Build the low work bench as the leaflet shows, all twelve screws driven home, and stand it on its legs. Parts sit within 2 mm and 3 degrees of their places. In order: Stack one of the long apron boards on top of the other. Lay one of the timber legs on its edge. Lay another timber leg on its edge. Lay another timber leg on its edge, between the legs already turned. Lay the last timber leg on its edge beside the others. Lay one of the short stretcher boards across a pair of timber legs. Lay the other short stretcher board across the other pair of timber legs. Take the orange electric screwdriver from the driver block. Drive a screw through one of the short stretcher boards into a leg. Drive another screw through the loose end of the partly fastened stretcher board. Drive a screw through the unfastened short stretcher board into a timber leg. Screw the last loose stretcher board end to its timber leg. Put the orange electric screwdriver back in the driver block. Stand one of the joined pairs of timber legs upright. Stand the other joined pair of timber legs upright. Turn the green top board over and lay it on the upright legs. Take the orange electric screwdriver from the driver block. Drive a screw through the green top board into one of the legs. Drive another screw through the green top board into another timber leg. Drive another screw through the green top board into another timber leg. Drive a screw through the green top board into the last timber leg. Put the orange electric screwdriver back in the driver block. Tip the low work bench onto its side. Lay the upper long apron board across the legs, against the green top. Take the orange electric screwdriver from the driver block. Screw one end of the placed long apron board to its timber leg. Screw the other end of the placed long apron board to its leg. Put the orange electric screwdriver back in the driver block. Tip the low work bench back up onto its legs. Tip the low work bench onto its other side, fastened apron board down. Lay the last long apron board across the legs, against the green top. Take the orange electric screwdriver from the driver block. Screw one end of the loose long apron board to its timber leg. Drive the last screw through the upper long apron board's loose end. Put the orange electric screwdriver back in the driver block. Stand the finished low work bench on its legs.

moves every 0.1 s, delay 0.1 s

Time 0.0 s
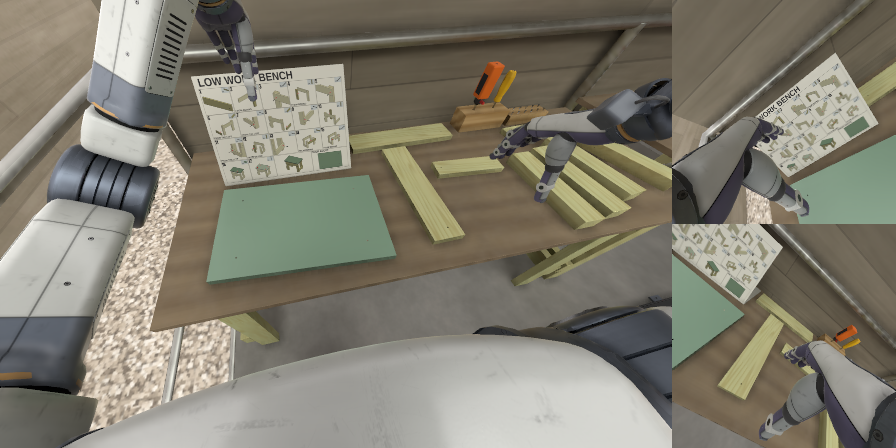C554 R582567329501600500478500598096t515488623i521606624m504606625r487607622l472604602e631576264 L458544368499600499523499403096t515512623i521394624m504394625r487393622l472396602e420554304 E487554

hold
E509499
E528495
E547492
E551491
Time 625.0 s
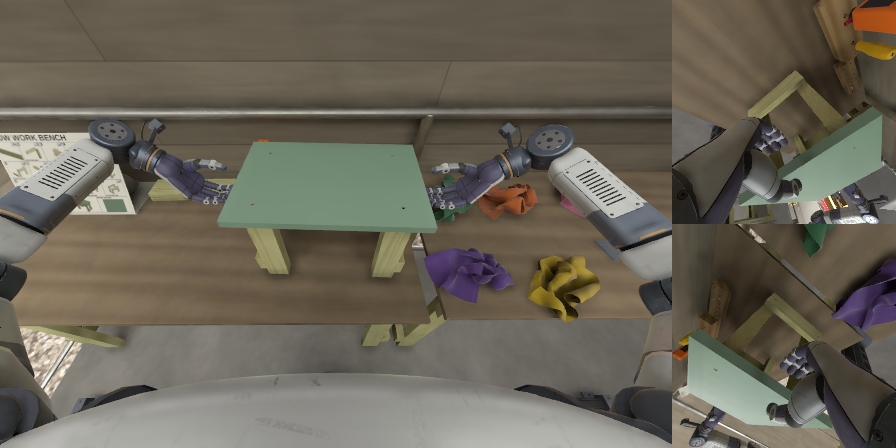C552 R560591356400502500502600502054t515512624i521581625m504582626r488582622l472584609e627574273 L428591358600501494501400499054t516487625i521419626m504418625r487419622l473416609e372568277 E500552

R510479503516483487500 L492478503517517513500
R507476503518481485500 L494476503519518514500
R506476502520480485500 L494475503520519514500
R507476502520480484500 L494476502520519515500
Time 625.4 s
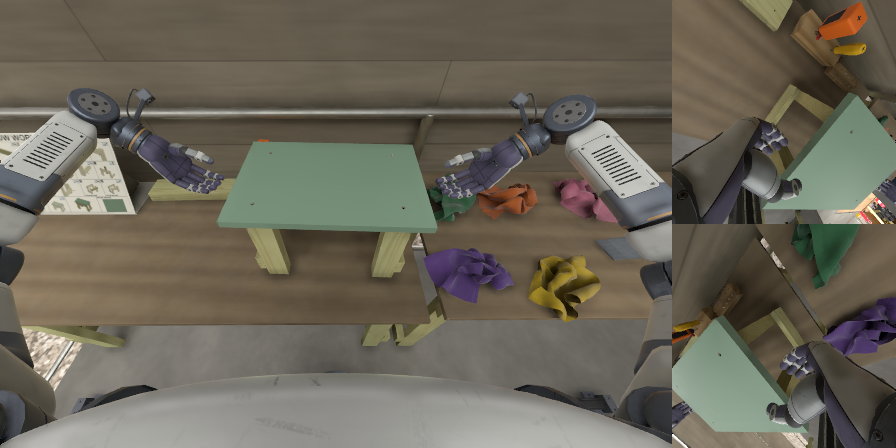C552 R565583356404521481516596525054t515513624i521581625m504582626r488582622l472584609e625570278 L423584359595521475515404476054t515487625i521419626m504418625r487419622l473416609e373563281 E500552

R506477502519480484500 L495477501519519515500
R505479500519480485500e498483509 L497478498519519515500
R503483497519480485500 L500482496519519514500
R502486494520480485500 L503486492520519515500
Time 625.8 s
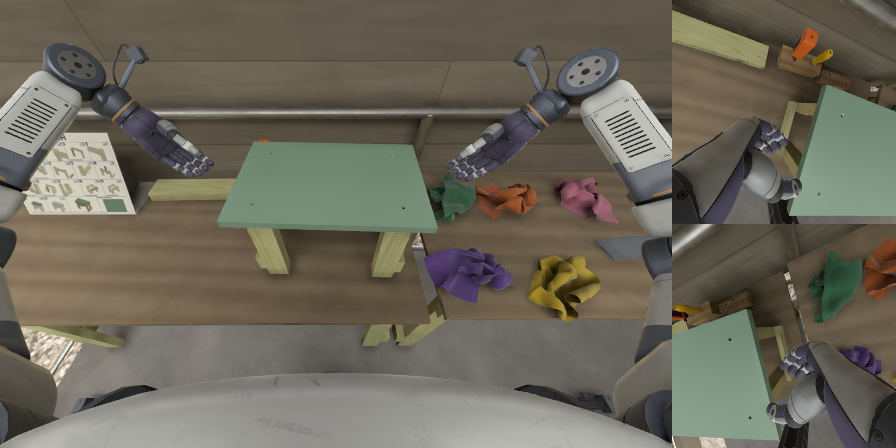C552 R568575356420548465523580555054t515513624i521581625m504582626r488582622l472584609e624563283 L420576359579548461523419446054t515487625i521419626m504418625r487419622l473416609e374557284 E500552

R500490492520480485500 L505489489520519515500
R499492492520481485500 L507491486520520514500
R499493491519481484500 L509492485520520514500
R499492491519480485500 L508493485519519514500
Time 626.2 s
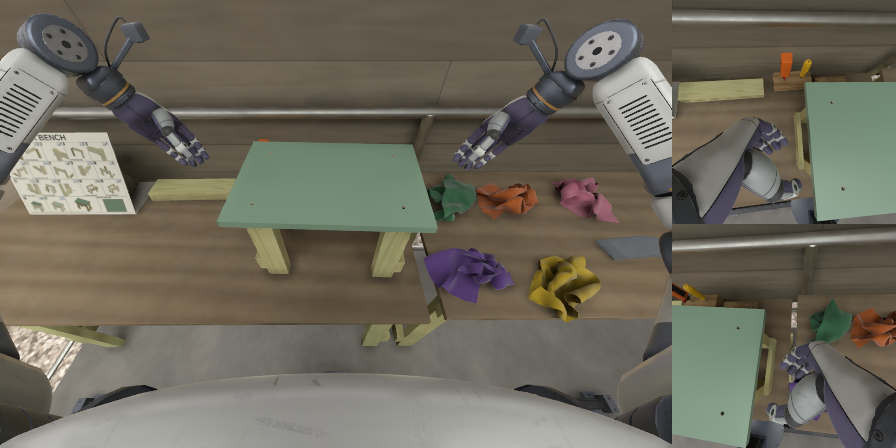C552 R569571353443573463519556581054t515513624i521581625m504582626r488582622l472584609e625560283 L421572355554574460519443420054t515487625i521419626m504418625r487419622l473416609e372554281 E500552

R498492490519480485500 L508493485519519515500e491492486
R498493489519480485500 L508493485519519515500
R498494489520480485500 L509493485520519514500
R499494489519481485500 L508494485519519514500
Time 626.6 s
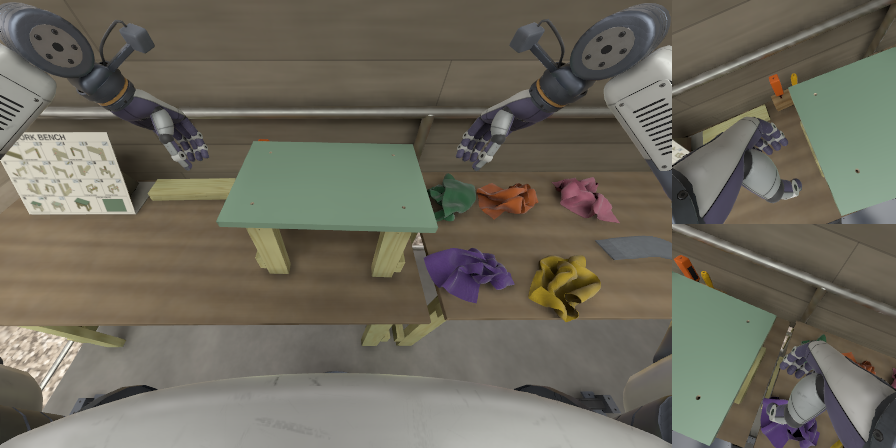C552 R569569349471592473503529596054t515513624i521581625m504582626r488582622l472584609e627558279 L424569349527592472504470405054t515487625i521419626m504418625r487419622l473416609e368552275 E500552

R499495490518482486500 L507495485518518513500
R500495491516484487500 L506496487516516512500
R500497493512487490500 L504498491512512509500
R500498496507492494500 L503499495508508505500
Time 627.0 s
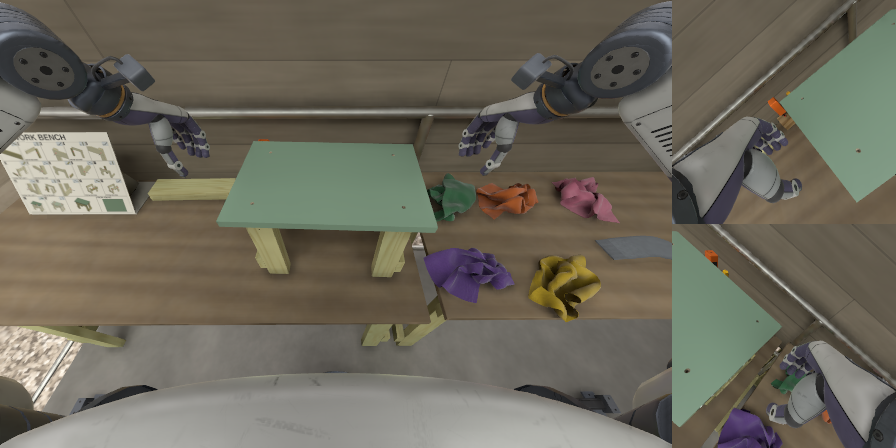C552 R570567345495600494481505598054t515513624i521581625m504582626r488582622l472584609e631557273 L426567344504600493483494402054t515487625i521419626m504418625r487419622l473416609e365551269 E500552

R500499499503496498500 L501500498
hold
hold
hold
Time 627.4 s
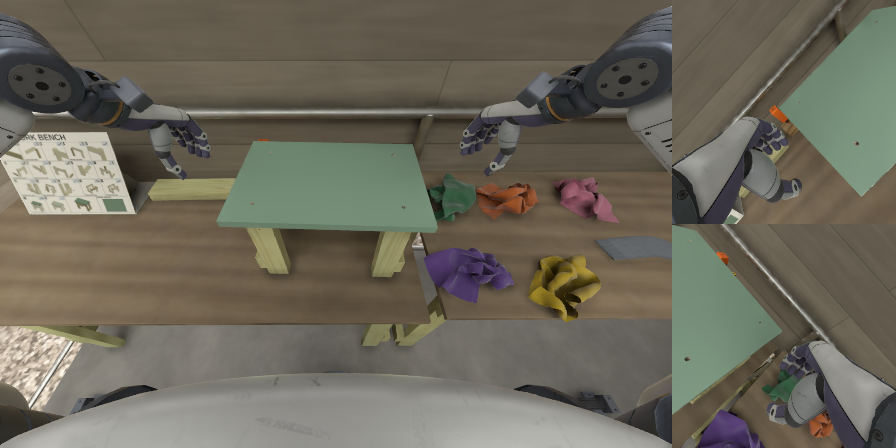C552 R570566344501600501474500596054t515513624i521581625m504582626r488582622l472584609e632556271 L426567343499600500476500403054t515487625i521419626m504418625r487419622l473416609e364551266 E500552

Re501496498
R500498500 L500497500500500501500
R500491500e501490499 L500491500e500492501
R500484500e500485501 L500484500e501487502
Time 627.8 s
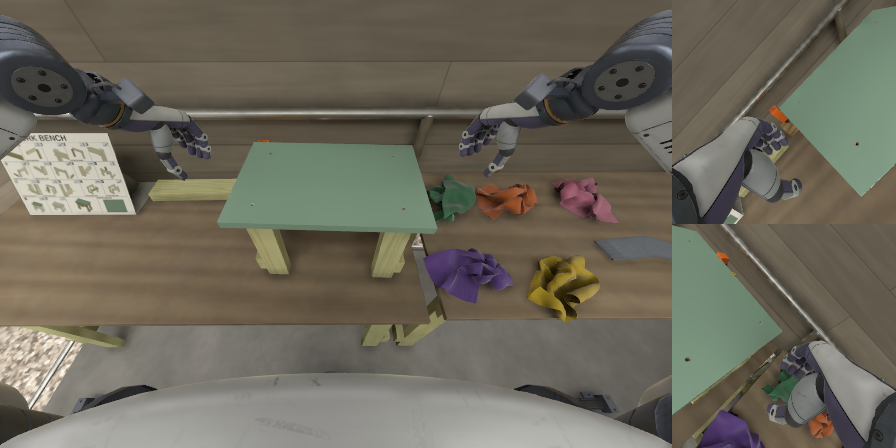C552 R570567344501600500474500596054t515513624i521581625m504582626r488582622l472584609e632556271 L426567343499600500476500403054t515487625i521419626m504418625r487419622l473416609e364551266 E500552

R500476500e499481502 L500476500e501482502
R500475500e499479502 L500475500e501479502
R500475500e500477501 L500475500e501477500
R500477500e500477500 L500477500e500477499
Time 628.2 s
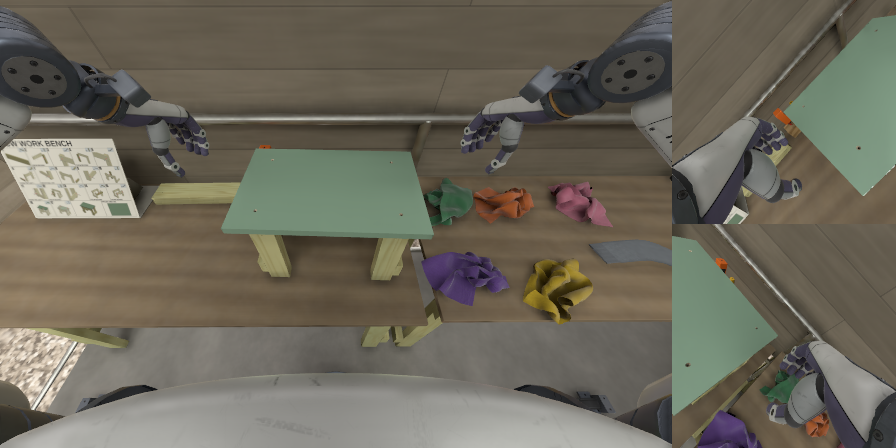C552 R570565344500600500474500596054t515513624i521581625m504582626r488582622l472584609e632554272 L426565343498600500476499403054t515487625i521419626m504418625r487419622l473416609e364550267 E500552

R500479500e500477499 L500478500e499477499
R500478500e500476499 L500477500e500476499
R500476500e500475500 L500476500e500475499
R500475500e500476500 L500476500e500476500
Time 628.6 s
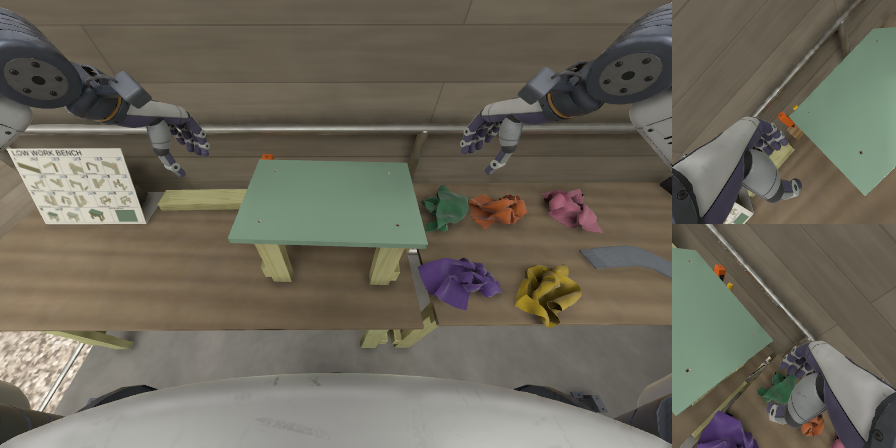C552 R570565344501600500474500596054t515513624i521581625m504582626r488582622l472584609e632554272 L426566343498600500476499403054t515487625i521419626m504418625r487419622l473416609e364550267 E500552

R500475500e500476500 L500476500e500476499
R500476500e500476500 L500476500e500476499
R500479500e501476499 L500479500e500477498
R499485500e501479497 L500484500e499479497
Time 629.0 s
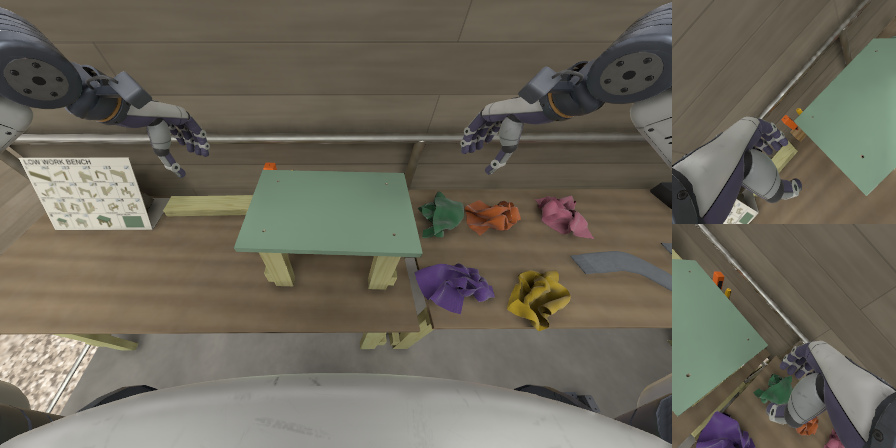C552 R570565344500600500474500596054t515513624i521581625m504582626r488582622l472584609e632556272 L426566343498600500476499403054t515487625i521419626m504418625r487419622l473416609e364551267 E500552

R500492500 L500492500
R500498500
hold
hold
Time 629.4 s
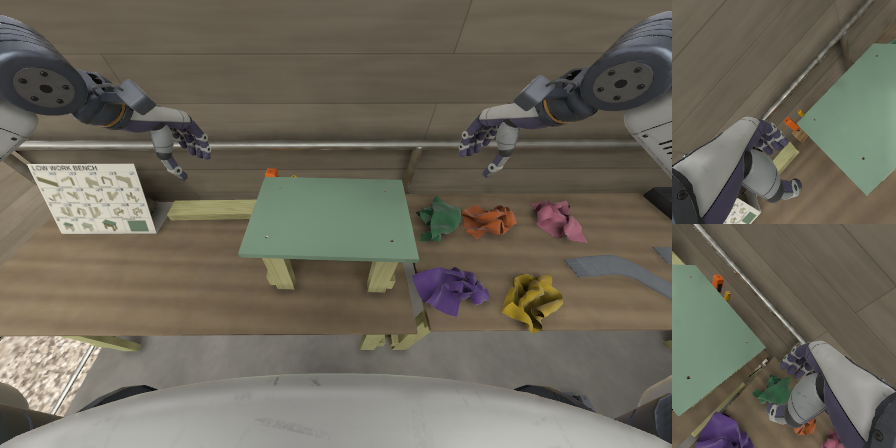C552 R570567345500600500474500596054t515513624i521581625m504582626r488582622l472584609e632556271 L426568343498600500476499403054t515487625i521419626m504418625r487419622l473416609e364552267 E500552

hold
hold
B500501501
B500506506
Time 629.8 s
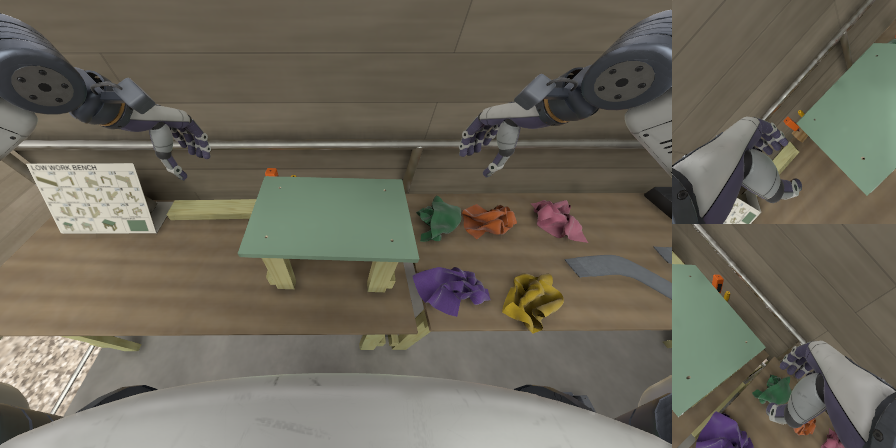C552 R570567344500600500474500596054t515513624i521581625m504582626r488582622l472584609e632556271 L426567343498600500476499403054t515487625i521419626m504418625r487419622l473416609e364551267 E500552

B500514515
B500522524
B500530533
B501538541
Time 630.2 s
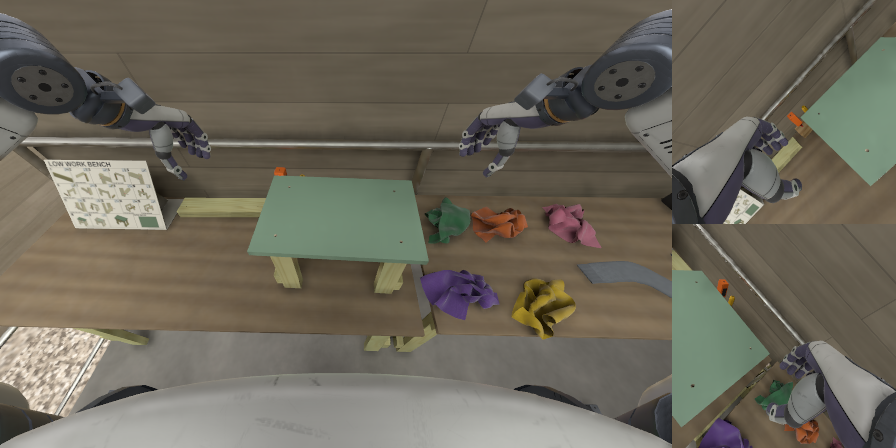C552 R569567345500600500474500596054t515513624i521581625m504582626r488582622l472584609e630556271 L426567343498600500476499403054t516487625i521419626m504418625r487419622l473416609e362551267 E500552

B503546548
B505552554
B508557560
B511561564
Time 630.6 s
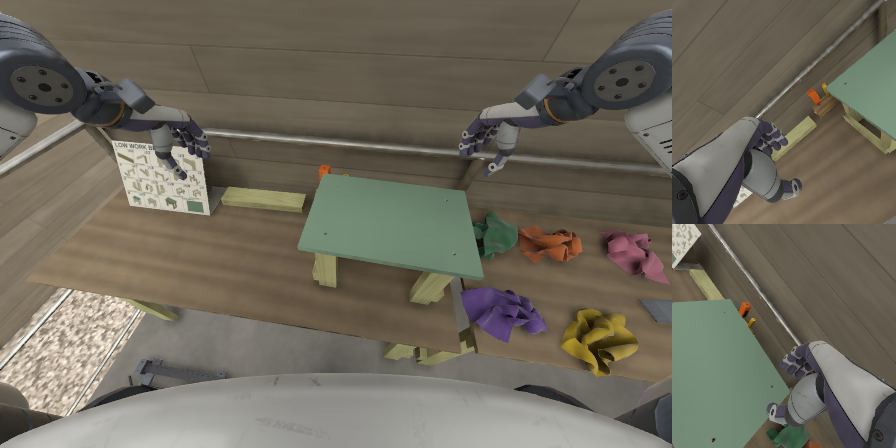C552 R570567345500600500474500596054t515513624i521581625m504582626r488582622l472584609e631556271 L426567343498600500476499403054t515487625i521419626m504418625r487419622l473416609e363551267 E500552

B514565569
B518566570
B523567572
B526566572
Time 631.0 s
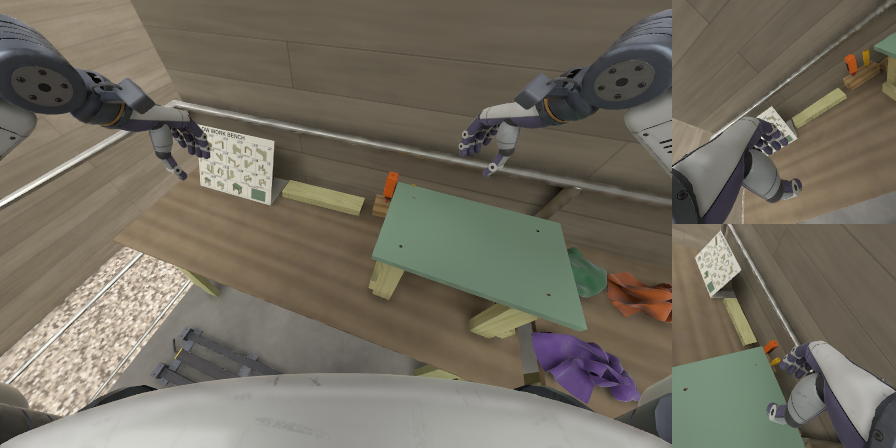C552 R570567344500600500474500596054t515513624i521581625m504582626r488582622l472584609e632556271 L426567343498600500476500403054t515487625i521419626m504418625r487419622l473416609e364551267 E500552

B529564571
B532559569
B533555567
B532549561
